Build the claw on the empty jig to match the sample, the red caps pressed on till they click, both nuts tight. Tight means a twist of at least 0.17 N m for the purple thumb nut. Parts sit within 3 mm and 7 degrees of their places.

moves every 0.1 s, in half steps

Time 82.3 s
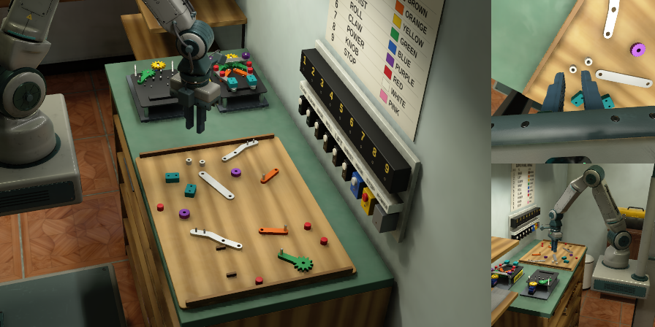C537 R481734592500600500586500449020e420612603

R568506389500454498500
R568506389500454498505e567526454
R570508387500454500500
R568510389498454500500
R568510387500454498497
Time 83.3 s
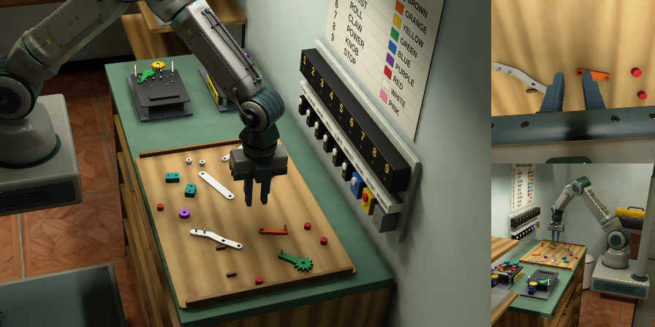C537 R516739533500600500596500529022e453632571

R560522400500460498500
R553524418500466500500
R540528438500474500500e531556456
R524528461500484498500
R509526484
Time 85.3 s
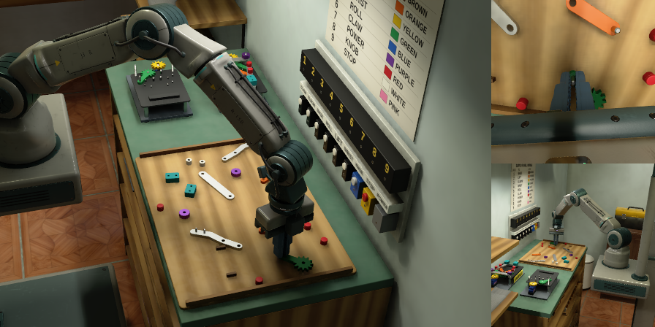C537 R527753513501600500584499554005e463650554

hold
hold
hold
R500488502
R497474505500502500500
R488464524498514500500
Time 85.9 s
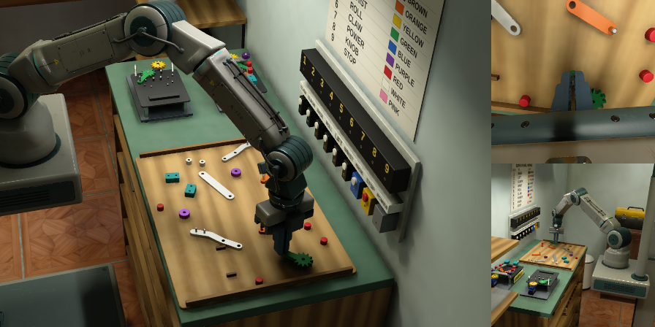C537 R527750513501600500585499553004e462648555

R478462550498530500500
R467464581500548500500
R455466603500560500500e468442587
R449470614500568502500e462444598
R448476621500570502500e458450598
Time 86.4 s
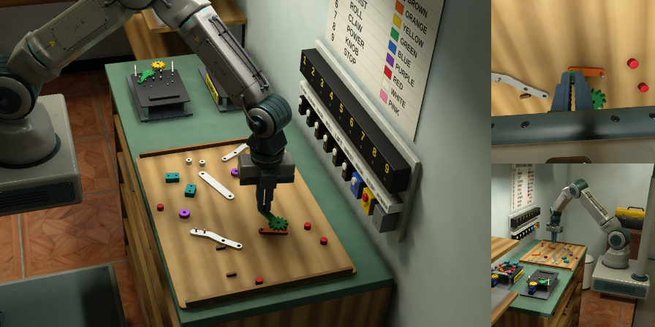C537 R517741538501600499600499506004e455634573

R447480619500570502500e455456593
R445482619500572502500e450462590
R446484621500572502500e446468588
R448486621500572500500
R448488621500572500500
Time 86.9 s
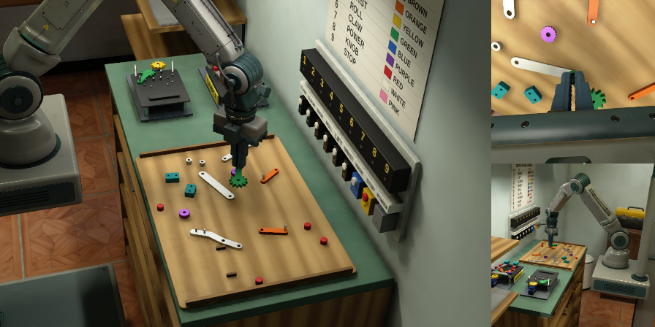C537 R504737569501600499583499444004e442624597

R448488621500572502500
R448490621500572502500e439488579
R448490621500572502500e435494580
R446492621500572500500
R448492621500572500500
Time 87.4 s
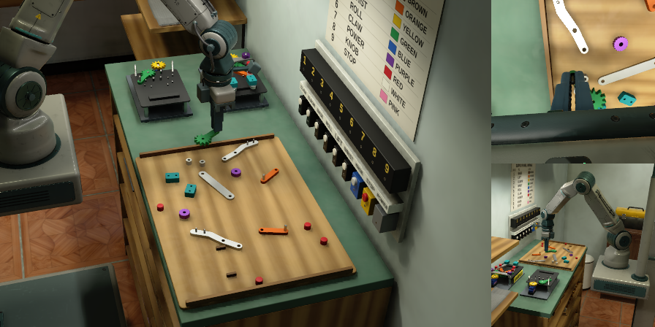C537 R490734601500600499532499405004e425621617

R448494621500572500500
R448494621500572502500e429512569
R448496621500572502500e427520569
R448496621500572500500e426524565
R448498621500572500500e425526559
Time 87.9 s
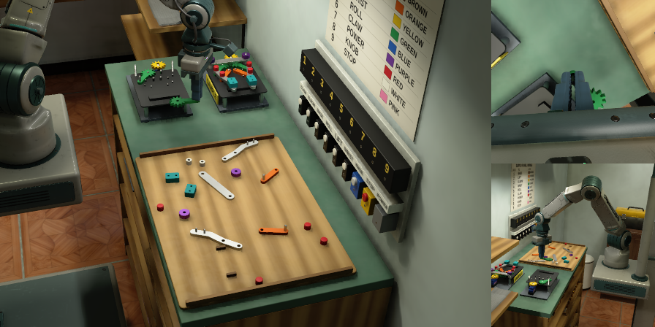C537 R476733633500600499468499405004e406624635

R448498623500572500500e427532557
R448502623500574500500e428538555
R449504618502572500500e432542552
R454506609502566500500
R460508596500558500500
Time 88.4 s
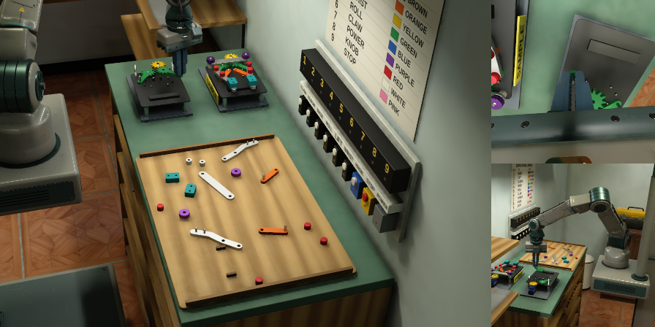C537 R464734664500600500419499442004e388634649

R468512572500544500500
R478516548502530500500
R490518524502516500500
R497520509
hold
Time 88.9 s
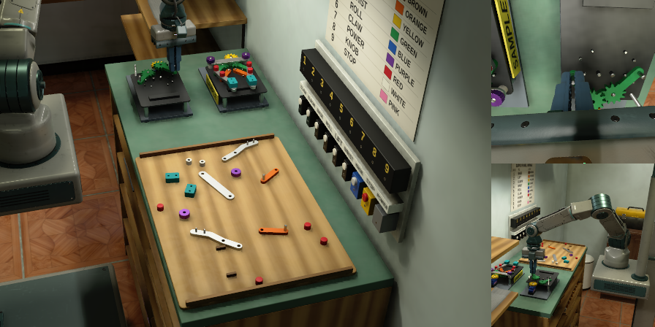C537 R460738673500600500409500458004e383641654

hold
R500500500
hold
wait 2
R502504498
R502508498
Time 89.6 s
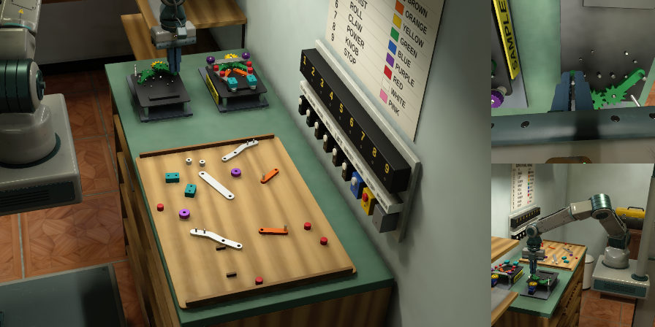C537 R460739673500600500409500458004e383641654

R500510500
R500510500
R500514500e501512508
R500518498e501514508
R500514500
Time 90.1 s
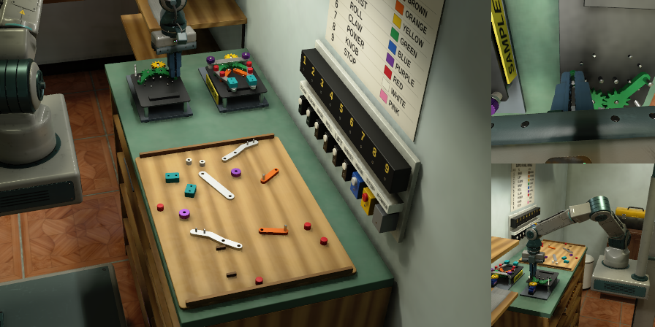C537 R460743673500600500409500458004e383643656

hold
hold
R500500500500502500515
R500500500500502500510
hold
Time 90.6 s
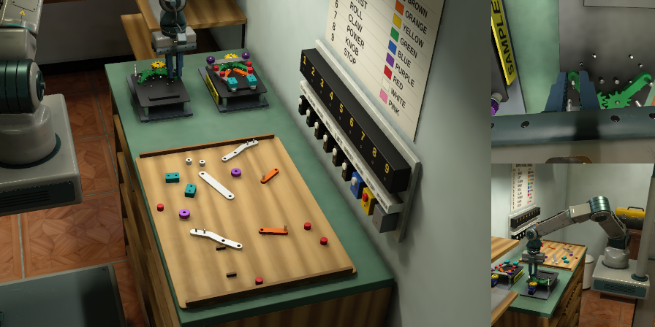C537 R460743673500600500409500459014e383643656

hold
R500494498
R500482500
R503472495
R509468484
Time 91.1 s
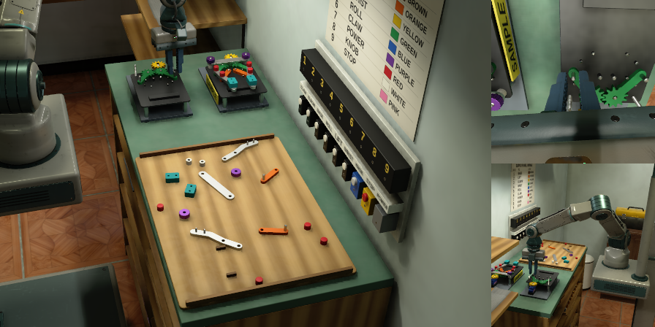C537 R460739673500600500409500459014e383642655

R522472462
R540478436500504500500e530482487
R556484411500506500505e546484486
R565490396500506500500e558486484
R568496389500506500500e568488482
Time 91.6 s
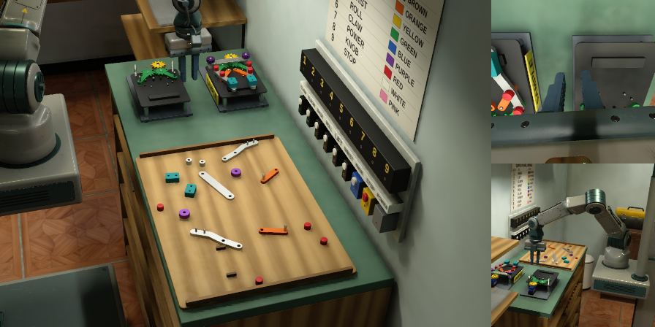C537 R473734652500600500407500463019e392637650

R570498387500508500500e574492479
R570502389500508500500e579498478
R570504389498506500500e581502476
R570506389498506500505e585506473
R570506387500508500500e586510471
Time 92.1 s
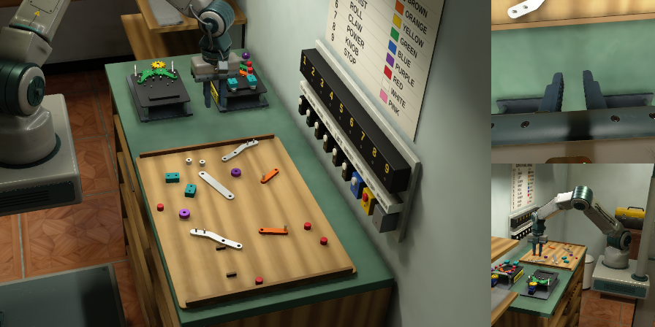C537 R491735622499600500405499469024e413636644

R570508387500508498497e588516467
R570512389500506498500e589520462
R571514391500506498500e590524456
R570518389500508500507e591528450
R567520391500508500500e588534446
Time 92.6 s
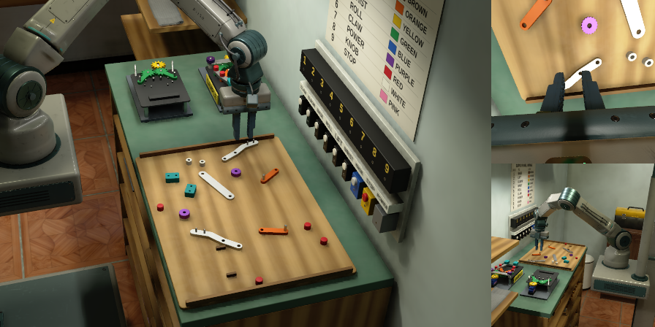C537 R509739593499600500403499475021e436642633

R564524398500506498500e582536445
R554528414500504498500e569536452
R541532434500504498500
R525534459
R511530482
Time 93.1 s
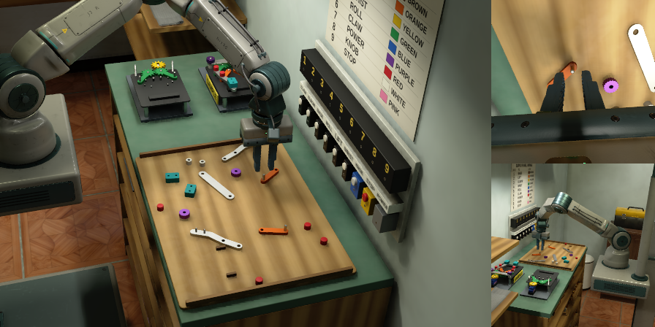C537 R519747575500600500402500478021e453651621

R502520498
hold
R500502500
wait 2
R500502500
R500508500
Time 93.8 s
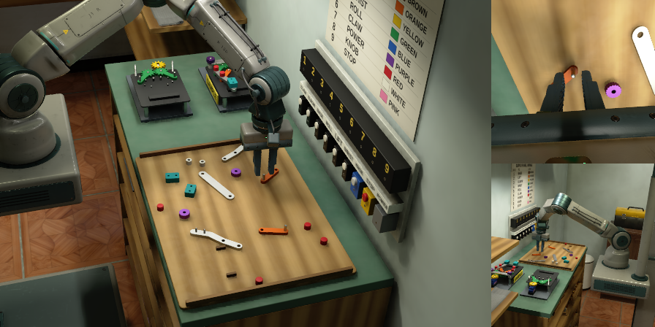C537 R520749575500600500402501478021e454652621

R500520500
R500526500
R500520500
hold
hold
